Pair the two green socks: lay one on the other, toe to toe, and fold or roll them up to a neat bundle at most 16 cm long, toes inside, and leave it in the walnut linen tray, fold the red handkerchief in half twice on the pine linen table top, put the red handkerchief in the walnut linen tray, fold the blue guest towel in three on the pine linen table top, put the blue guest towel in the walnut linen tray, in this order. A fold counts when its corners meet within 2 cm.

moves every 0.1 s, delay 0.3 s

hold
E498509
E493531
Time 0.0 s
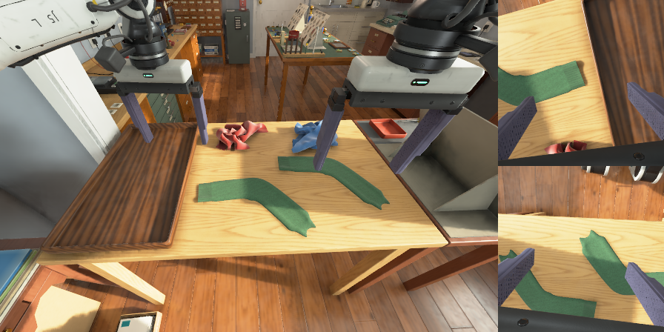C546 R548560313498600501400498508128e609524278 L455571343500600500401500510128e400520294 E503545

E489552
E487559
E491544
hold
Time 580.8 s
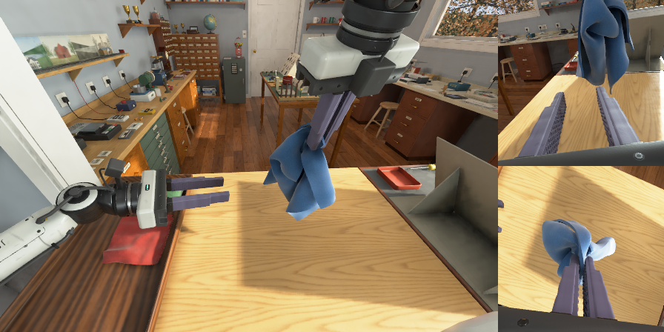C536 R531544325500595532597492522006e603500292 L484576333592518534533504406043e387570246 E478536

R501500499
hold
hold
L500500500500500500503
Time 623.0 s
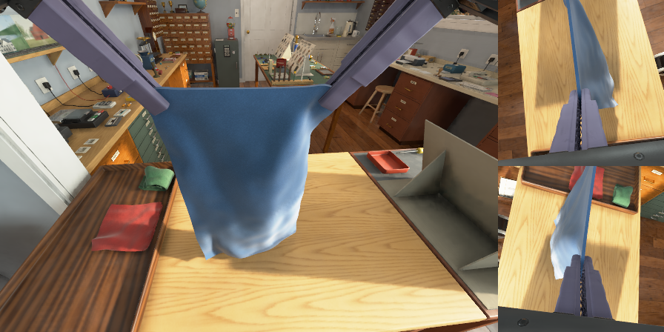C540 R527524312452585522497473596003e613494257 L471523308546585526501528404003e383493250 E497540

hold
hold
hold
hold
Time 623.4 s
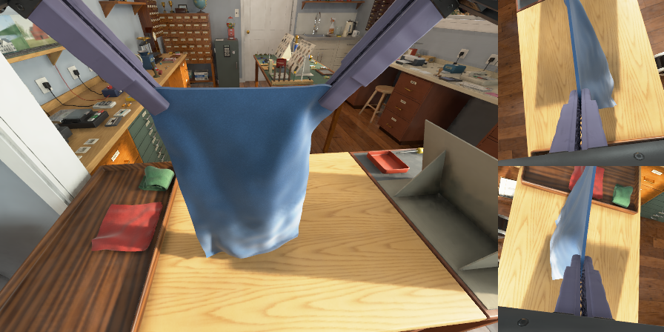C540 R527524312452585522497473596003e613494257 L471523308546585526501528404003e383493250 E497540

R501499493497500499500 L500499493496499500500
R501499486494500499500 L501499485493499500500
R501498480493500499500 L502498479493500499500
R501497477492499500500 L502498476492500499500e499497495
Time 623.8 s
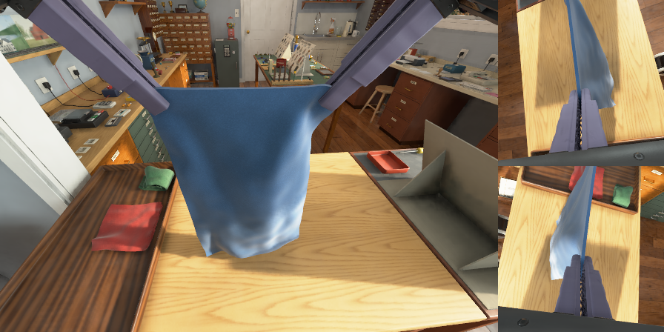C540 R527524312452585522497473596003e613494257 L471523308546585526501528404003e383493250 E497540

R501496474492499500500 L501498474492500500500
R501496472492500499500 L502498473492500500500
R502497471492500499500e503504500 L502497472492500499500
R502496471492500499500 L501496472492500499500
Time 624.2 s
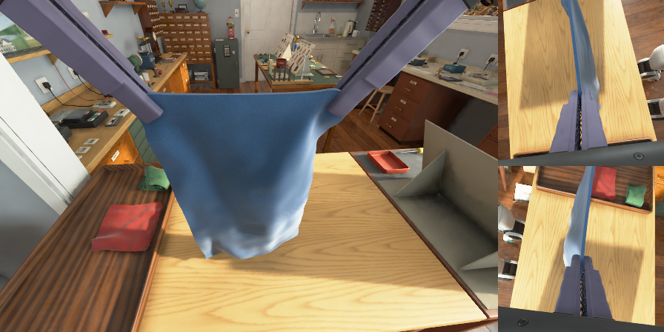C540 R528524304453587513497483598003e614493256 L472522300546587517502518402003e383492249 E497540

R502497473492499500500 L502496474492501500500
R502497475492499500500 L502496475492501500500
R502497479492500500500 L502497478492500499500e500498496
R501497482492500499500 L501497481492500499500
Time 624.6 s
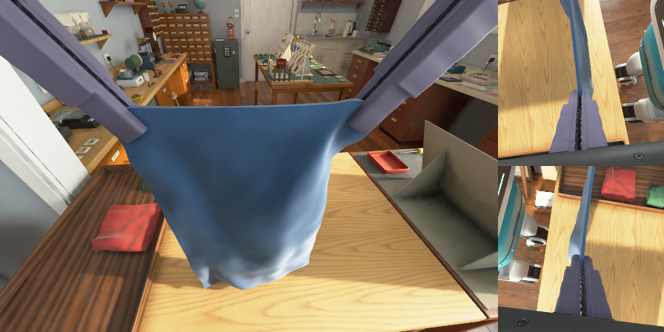C540 R528522292454588504497494600003e615494255 L472521289547588507502507400003e382492247 E497540

R500498485492500499500 L500498486492500500500
R500500491492500499500 L500499491492500500500
R501503498 L500503497
R500507503498500499500 L500507503498500501500
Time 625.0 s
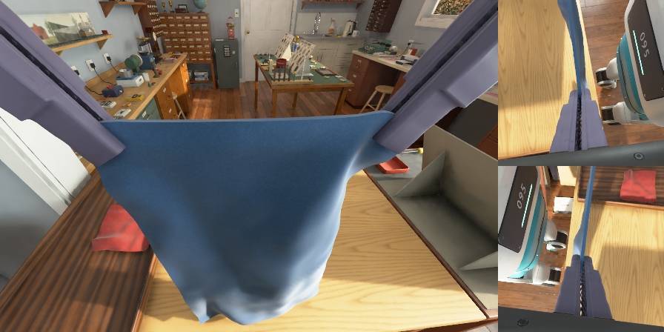C540 R529521282454588494497505600003e616495254 L473519279547588497502496400003e382492245 E497540

R500512506 L499513507
R500516509500499498500 L499517509500501502500
R500518512 L499519511
R500520514500500498500e499502505 L499519513500500502500e502502505
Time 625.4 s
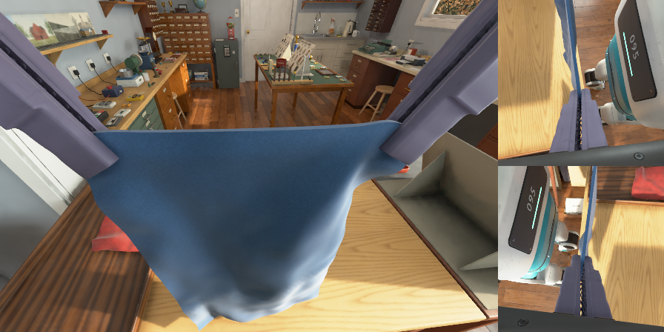C540 R529522281455588487497513599003e615495256 L473521278547588491502488401003e383492247 E497540

R501519516 L499519516500500502500
R500518517502500498500 L498519519501500502500
R499518521502500498500 L497519522502500502500
R498519524502500498500 L496519524502500502500
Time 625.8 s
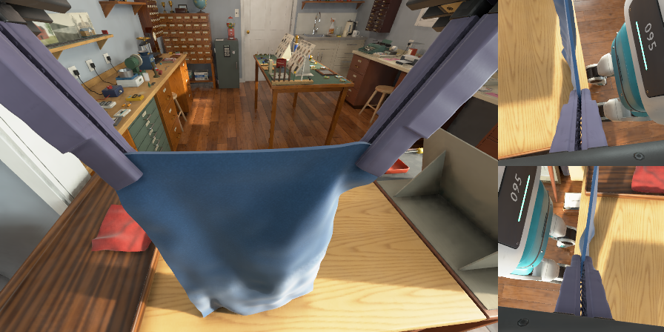C540 R529530285457589487496513599003e615496258 L473528282544589490501488401003e383493250 E497540

R499520527502500498500 L496520525502500503500
R499521528502500498500e491500512 L497521526e507501511
R499521527502500498500 L498521526502500502500
R499521526503500497500 L498521526502500503500
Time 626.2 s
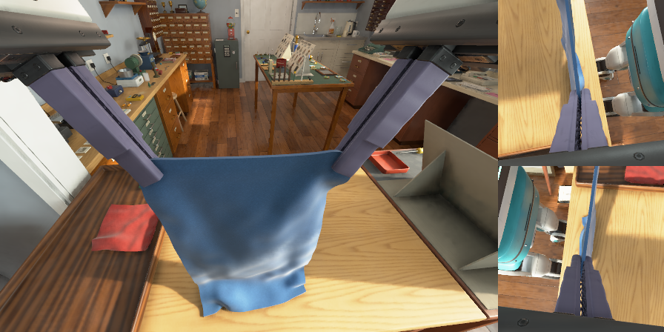C540 R529538294460591489496511599003e613497263 L472537292542591492501490400003e384495255 E497540

R499522526504500497500 L498522527503500503500
R499524527504500498500 L498523527504500503500
R498525527505500498500 L498523528505500503500
R499525528505500498500e492502510 L498524528505500503500
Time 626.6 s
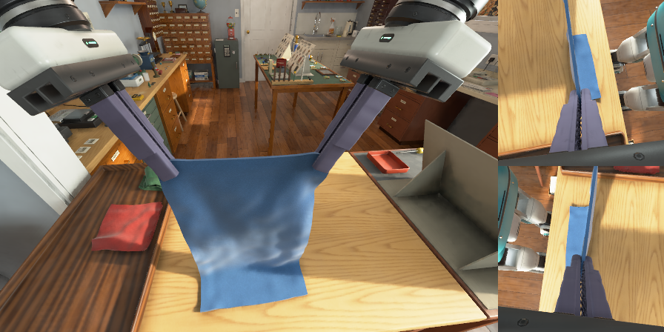C540 R528547306463593491496508600003e609498269 L471546303538592494501493400003e387496260 E497540

R499525528505500498500 L498524529505500503500
R499525529506500497500 L498524529505499503500e510502512
R499524529506501497500 L499524529505499503500
R500523528505501498500 L499524528505500503500
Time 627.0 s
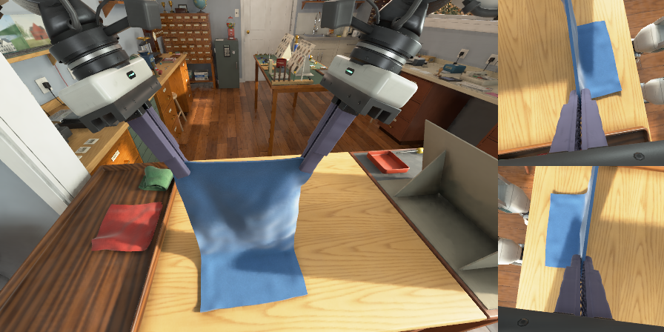C540 R528557318467594497496502600003e605500274 L470556315534594499501499400003e391498266 E497540

R499522527505500498500 L498522527506500503500
R499521526506500498500 L497521526506500503500
R498521525506500498500 L497520524505500503500
R498521524506501498500 L498520524505499502500
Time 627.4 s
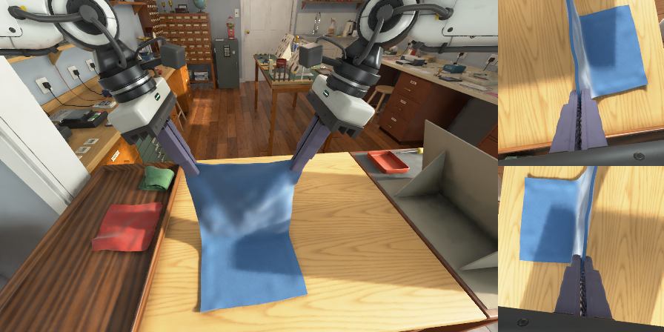C540 R527568330470595504497495600003e601502280 L470567327530595505501505400003e395500273 E497540

R498521524506501499500 L498521524506499502500
R499520524506500499500e492505508 L498521524506500502500e508505509
R499520523505500499500 L499520524506500502500
R499518523506501499500 L498520523505499502500
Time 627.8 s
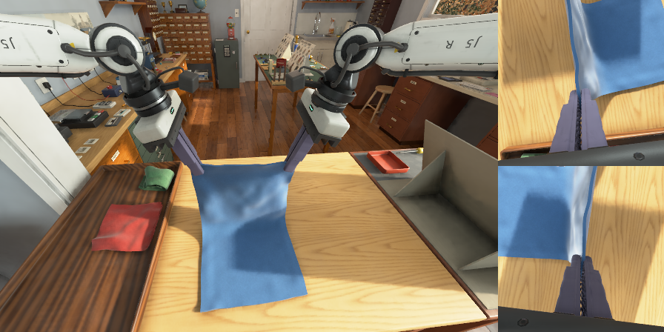C540 R526577341473596511496488599003e596505285 L469576338526596512501512401003e399504278 E497540

R501518522506501499500 L498519522505499502500
R501516521506500499500 L499517521506500502500
R500515519506500499500 L499516519506500502500
R500514517506500498500 L498514516506499502500
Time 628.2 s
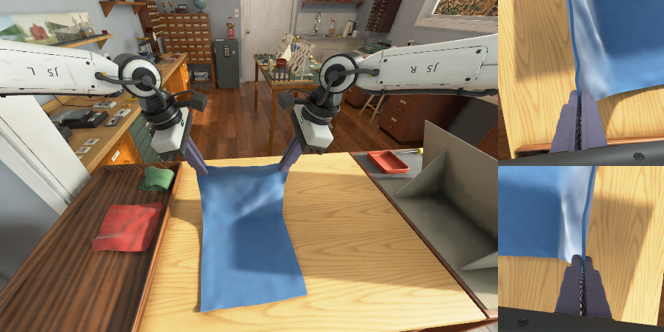C540 R526586351475595519497480598003e593509289 L469586348523595519501520402003e403507282 E497540

R500511514505501498500 L498511514505499501500
R500508511505501499500 L498509511505500501500
R500505506 L498505506
hold
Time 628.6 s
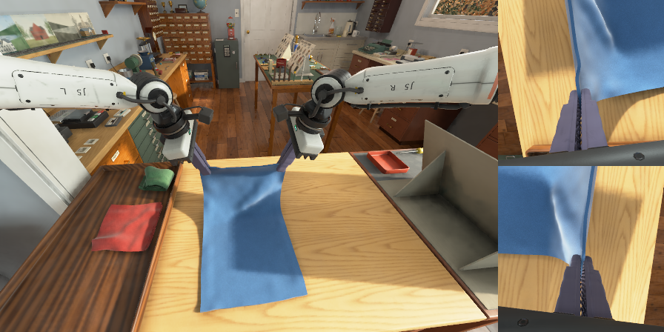C540 R526593360477594526496472596003e590512292 L468593356520594527501527404003e406510286 E497540

L500500500
L500500500
E500503
E503519
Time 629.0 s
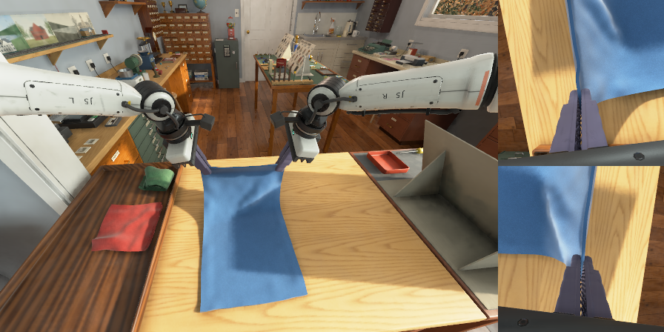C540 R526596362477593530497468595003e589513293 L468595359520593531501532405003e406511286 E497540

E507545
E510569
E511575
E509557
hold
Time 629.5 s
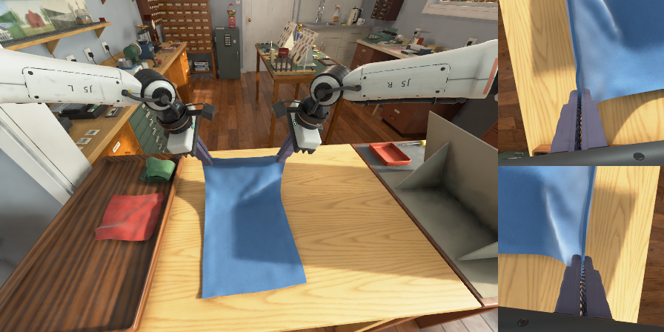C544 R527594363478593530498468595003e590511293 L470594360520593531500531405003e407510288 E498544

hold
hold
hold
hold
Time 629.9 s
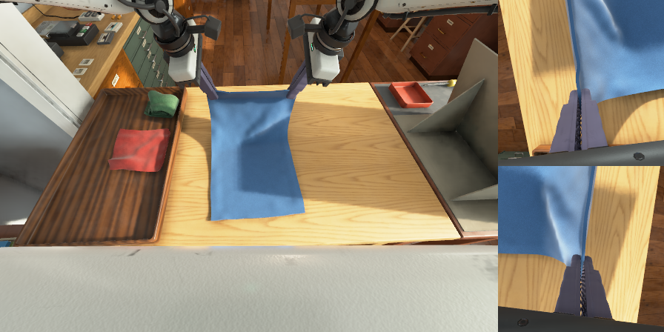C560 R532589365479593531501468595003e592506293 L475589365521593530496531405003e409505295 E500559

hold
R499503501501499499500 L498503499501499501500
R497507501502497499500 L497506497502497501500
R496510501502497500500 L496508496502496501500e495502498
R496510501502497500500 L495509495502497500500
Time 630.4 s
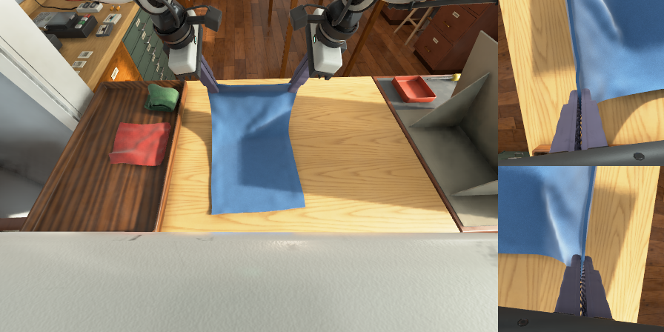C560 R533589365479593532501468595003e592506292 L475589365521593530496532405003e409505295 E500560

R497510501502497500500 L496510494501497500500e493505499
R498509501502497500500 L496509494502497500500
R499508499503498500500 L498508493502498501500e494503498
R501506496503499500500 L499506492503499501500
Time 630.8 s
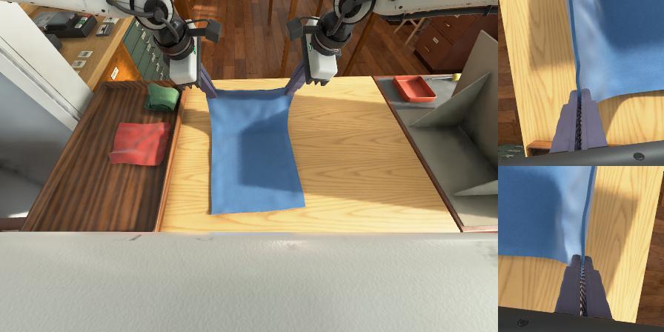C560 R531593366478592533497466594003e592508293 L473592363519592534500534406003e408505295 E500560

R501505493503500500500e508500496 L499506491503500500500e492503497
R501504489503500500500e510501495 L499505490504500500500e491504497
R501505487504500500500e513504494 L499505489504500501500
R502505486504500500500e514506494 L499504488504500501500e493503497
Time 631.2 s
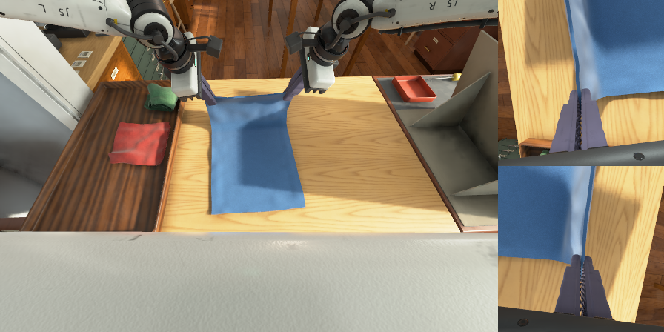C560 R531596365477590536495462592003e592509293 L473596359518591537502538407003e405506294 E500560

R502506486503501500500 L500504488503500501500
R501507487503501500500 L500506488503499500500e492508499
R502507487504500500500e511506495 L499507488504499500500e490513499
R502507487505500500500e514513495 L499508487504500501500
